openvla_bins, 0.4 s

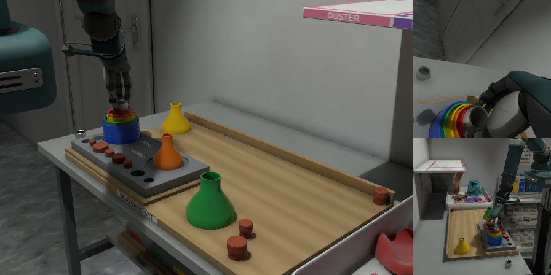R -220 -89 1127, 0 94 35, 15 -35 93, 33, tips 15 21 125, 21 69 126, 4 70 125. Base. Camera 477, 1 -93 -37

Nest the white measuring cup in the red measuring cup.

129 127 128 128 128 128 131 128 119 129 128 138 129 128 137 129 128 128 128
